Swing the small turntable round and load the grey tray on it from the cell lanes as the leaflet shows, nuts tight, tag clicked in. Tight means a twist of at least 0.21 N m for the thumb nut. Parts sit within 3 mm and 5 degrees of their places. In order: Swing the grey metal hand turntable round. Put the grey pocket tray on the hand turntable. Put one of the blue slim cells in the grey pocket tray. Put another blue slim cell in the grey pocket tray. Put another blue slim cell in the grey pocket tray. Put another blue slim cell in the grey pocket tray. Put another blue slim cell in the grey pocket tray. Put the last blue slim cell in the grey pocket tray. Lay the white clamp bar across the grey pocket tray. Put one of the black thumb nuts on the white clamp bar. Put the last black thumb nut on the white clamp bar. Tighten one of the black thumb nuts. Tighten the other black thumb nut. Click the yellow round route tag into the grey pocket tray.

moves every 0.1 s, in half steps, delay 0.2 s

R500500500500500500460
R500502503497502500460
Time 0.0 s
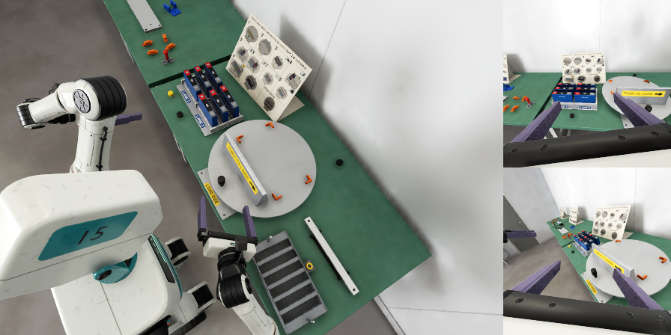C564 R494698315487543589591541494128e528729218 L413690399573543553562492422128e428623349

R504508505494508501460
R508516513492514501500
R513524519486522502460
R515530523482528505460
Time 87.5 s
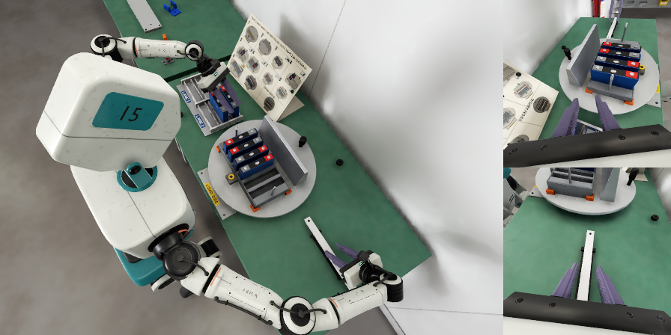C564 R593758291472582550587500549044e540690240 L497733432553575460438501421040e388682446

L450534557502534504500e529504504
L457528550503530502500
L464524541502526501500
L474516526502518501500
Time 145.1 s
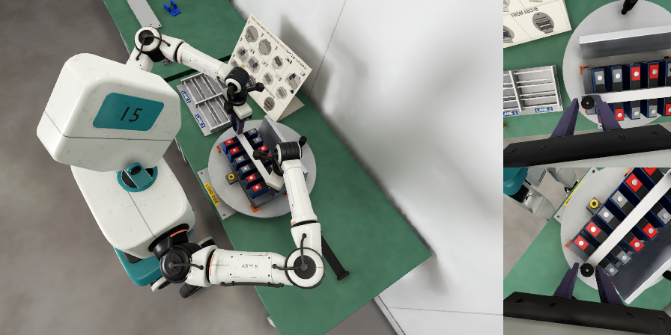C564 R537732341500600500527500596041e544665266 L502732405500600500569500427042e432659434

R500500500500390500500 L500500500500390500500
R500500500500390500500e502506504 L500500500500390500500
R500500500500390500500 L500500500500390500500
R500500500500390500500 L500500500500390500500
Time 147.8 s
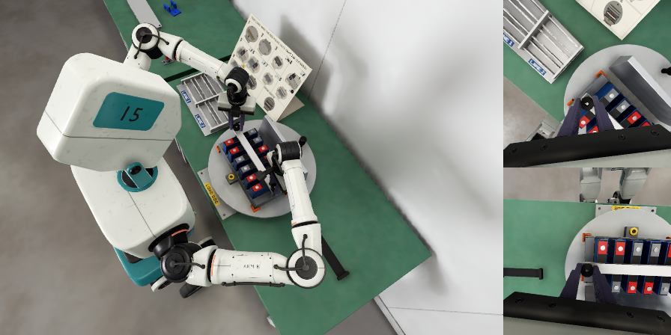C564 R537732341500600500480500598027e544666266 L502732405500600500594500467028e432658433

R500500500498610499500e496484499 L496498499500612500500
R500500500501610498500 L496498499500612500500
R500500500501610498500 L496498499502610501500
R500500500500610500500e494484501 L497498500502610501500e502510501
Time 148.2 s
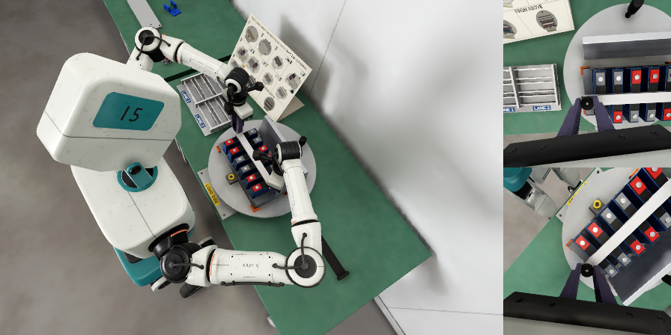C564 R537732341500600500559500581027e543663266 L502732405501600500538500408028e432662435

R500500500498610499500 L497498500499610502500
R500500500498610499500 L496498502499610502500
R500500500500610500500 L496498502502610501500
R500500500500610500500e493480500 L496498502502610501500
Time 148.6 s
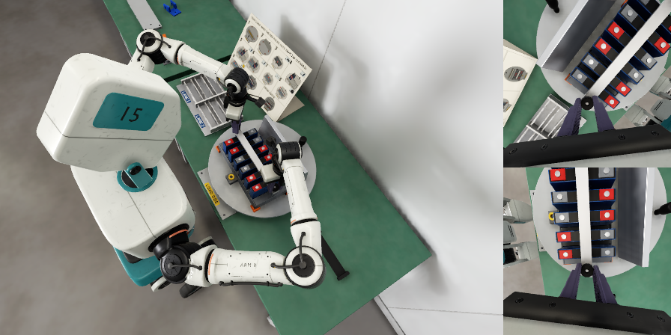C564 R537732341500600500599500511028e542660266 L502732404501600500458500409028e433665436

R500500500500610500500 L498498503502610501500
R500500500498610499500 L498498503502610501500
R500498500498610499500 L498498503500610500500e499506502
R500498500498612499500e489476502 L498498503500610500500
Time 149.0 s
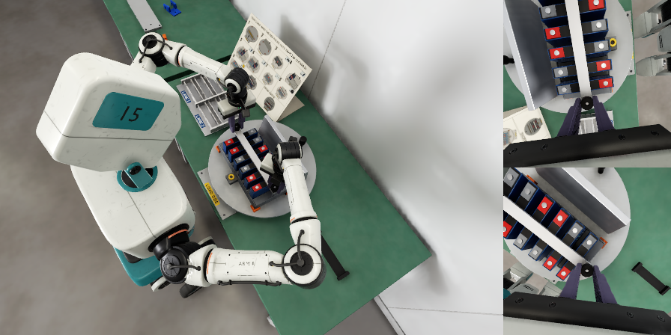C564 R538732341500600500575500434027e541656266 L502732404500600500404500470028e434669437

R500498500498612499500 L498498503502610501500
R500498500498610499500 L498498503503610500500
R500498500500610497500 L499498504501610498500
R500498500498610499500e487474505 L500498503500610500500
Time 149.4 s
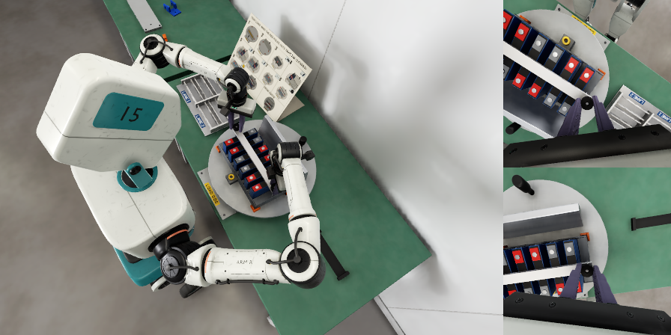C564 R538732341500600500501500400027e538652267 L502732404500600500414500551028e434671437

R500498500500610500500 L500498503502610501500
R500498500500602500513 L500498503503602500513
R500498500498564499500 L500498503501564498500
L499498502500522500500
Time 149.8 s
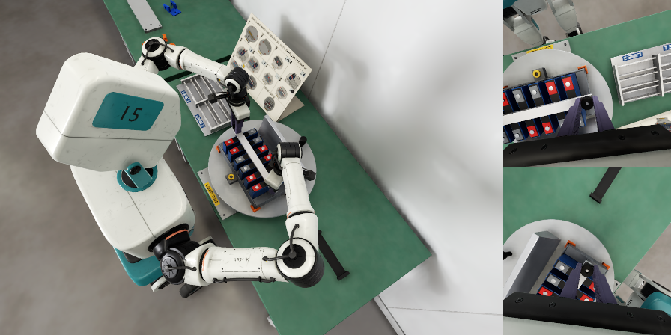C564 R538732341500600500427500431027e536647268 L502732404500600500479500598028e434673437

R499500502500504500500
L499498502500500500500
R498500499 L500500500
R498500499500490500500 L501500498500492500500
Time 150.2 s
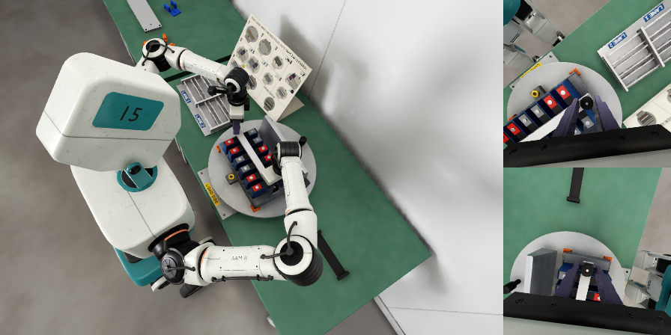C564 R538732341500600500415500447041e535646268 L501732405500600500497500600041e434674438

R500500500500452500500 L501500498500454500500e500488497
R500500500500412500500e510516497 L500500500500412500500
R501500498500394500500 L500500500500392500500
R500500500500390500500 L500500500500390500500
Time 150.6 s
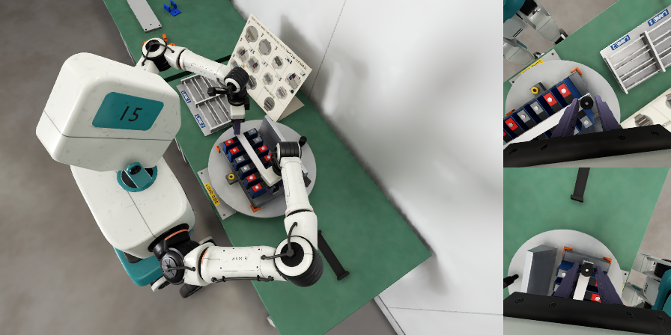C564 R537732341500600500431500428041e537648268 L502732405500600500474500597041e434672437

R500502500500390500500 L500500500500390500500
R500500500500390500500e508518499 L500500500500390500500
R500500500500390500500 L500500500500390500500
R500500500500390500500 L500500500498390499500e497486498
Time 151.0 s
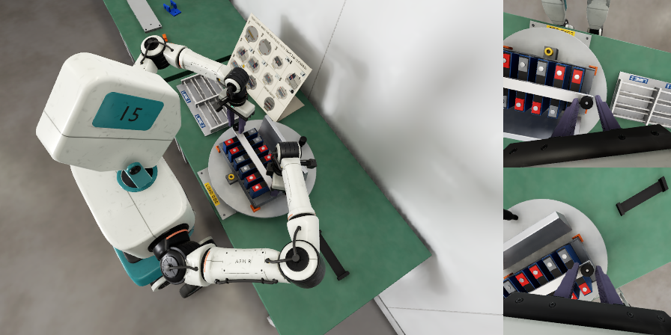C564 R537732341500600500506500400041e539653267 L502732405500600500411500546041e434670437

R500500500500390500500 L500500500498390499500
R500500500499390502500 L500500500500390500500
R500500500499390502500e506514499 L498500499500390500500
R500500500502390501500 L500500500500390500500e495482497
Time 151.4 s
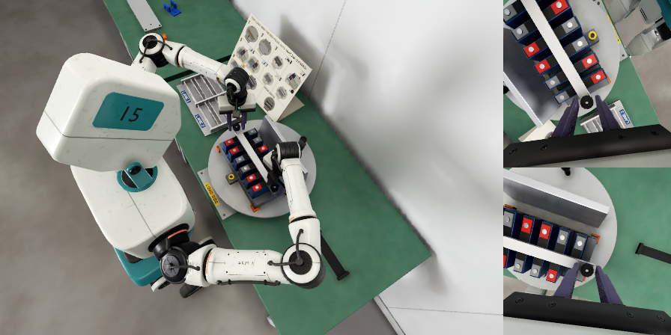C564 R537732341500600500578499438041e541658267 L502732405500600500406500465041e433667436

R500500500502390501500 L500498500500390500500
R500500500500390500500 L500498500500390500500
R500500500500390500500 L500500500500390500500
R500500500500390500500e503510502 L500502500498390499500
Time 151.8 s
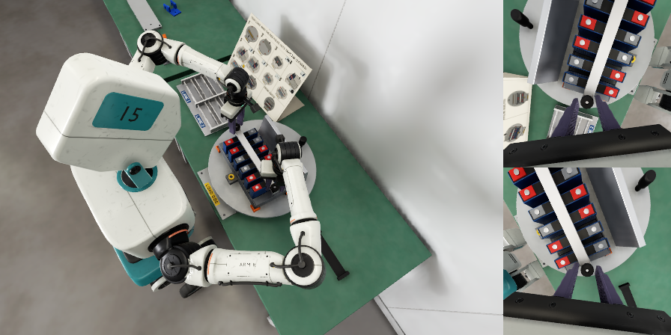C564 R537732341500600500599500516041e542661266 L501732405500600500462500407041e433664435

R500500500500390500500 L500500500500390500500e496482495
R500500500500390500500 L500500500500390500500
R500500500500390500500 L501500498500390500500
R500502500500390500500 L500500500500390500500e499478492
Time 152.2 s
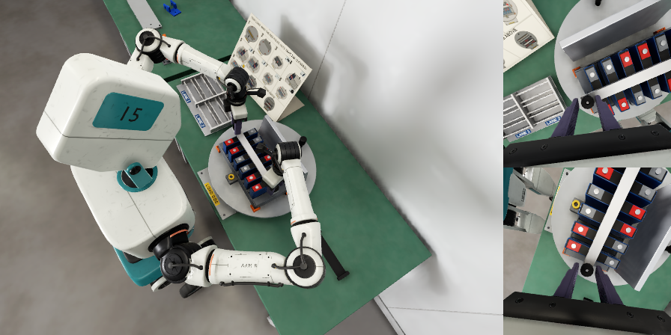C564 R537732341500600500555500584041e543664266 L501732405500600500543500410041e432661434

R500500500500390500500 L500500500500390500500
R500500500499390502500e502506501 L500498500500390500500
R500500500499390502500 L500500500500390500500
R500500500500390500500 L500500500500390500500
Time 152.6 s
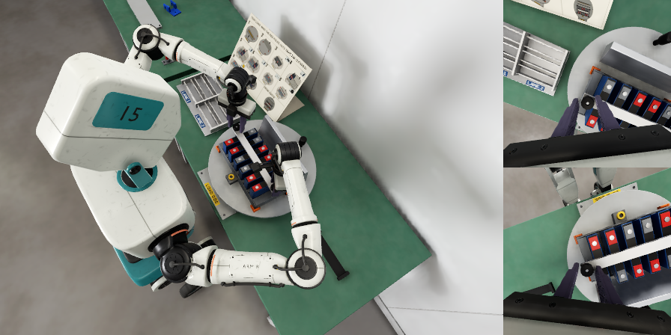C564 R537732341500600500475500597041e544667266 L501732405500600500596500471041e432656433

R500500500500390500500 L500500500500390500500
R500500500500398500500 L500500500500398500500e500474486
R500500500500436500500 L500500500500436500500
hold
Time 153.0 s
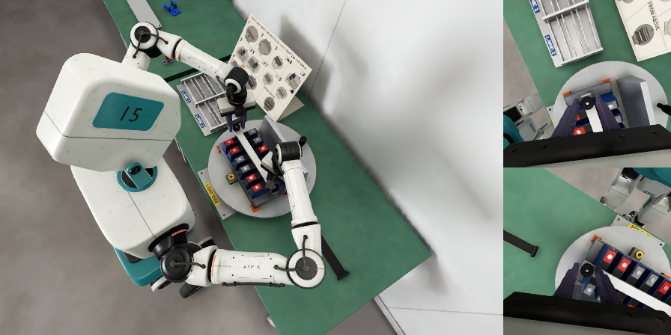C564 R537732341500600500412500548041e545670267 L502732405500600500586500551041e432652430

hold
R500500500500500500484 L500500500500500500484
hold
hold
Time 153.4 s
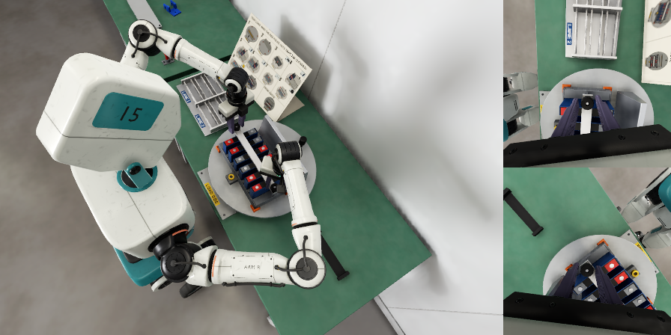C564 R537732341500600500405500530041e545670267 L501732405500600500575500566041e432651430

hold
hold
R500500500500500500495
L500500500500500500496
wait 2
R500500500500546500500e497490500 L500500500500546500500
R500500500500592500500 L500500500500592500500
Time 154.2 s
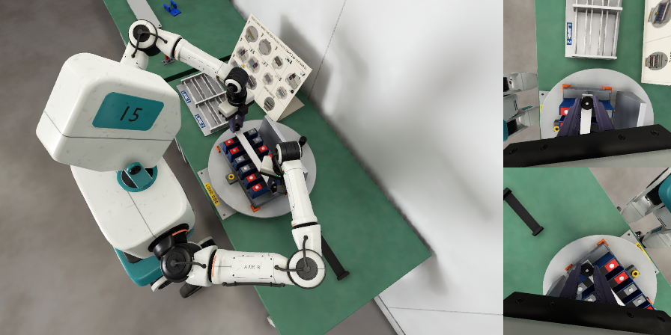C564 R537732341500600500405500530028e545670267 L502732405501600500575499566028e432651430

R500500500500610500500 L500500500500610500500
R500500500498610499500e497486500 L498500499500610500500
R500500500498610499500 L498500499500610500500
R500500500500610500500 L498498499500610500500
